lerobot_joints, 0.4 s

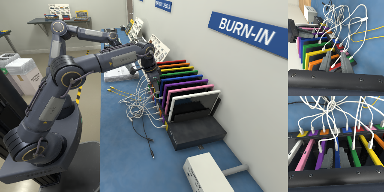R joints -32 51 -17 45 -12 76 21, 645 -36 182, 31 0 -95, 1 100 0, 16. L joints 46 23 50 88 12 55 16, 539 189 199, 36 -70 -61, -28 55 -79, 24. Torso joints 400. Base. Camera 432 -585 607, 20 74 -64, 97 -24 1
{"right_j1.pos": -32.3, "right_j2.pos": 50.6, "right_j3.pos": -17.5, "right_j4.pos": 44.9, "right_j5.pos": -11.9, "right_j6.pos": 76.0, "right_j7.pos": 21.3, "right_grip.pos": 14, "left_j1.pos": 45.9, "left_j2.pos": 23.4, "left_j3.pos": 50.5, "left_j4.pos": 87.5, "left_j5.pos": 11.5, "left_j6.pos": 55.3, "left_j7.pos": 16.4, "left_grip.pos": 22, "t1.pos": 399.7, "forward.pos": 0.0, "left.pos": 0.0, "turn_left.pos": 0.0}

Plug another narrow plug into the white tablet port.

{"right_j1.pos": -38.7, "right_j2.pos": 44.1, "right_j3.pos": -21.5, "right_j4.pos": 56.8, "right_j5.pos": -14.1, "right_j6.pos": 73.3, "right_j7.pos": 33.7, "right_grip.pos": 14, "left_j1.pos": 45.9, "left_j2.pos": 23.4, "left_j3.pos": 50.5, "left_j4.pos": 87.5, "left_j5.pos": 11.5, "left_j6.pos": 55.3, "left_j7.pos": 16.4, "left_grip.pos": 22, "t1.pos": 399.6, "forward.pos": 0.1, "left.pos": 0.0, "turn_left.pos": 0.0}
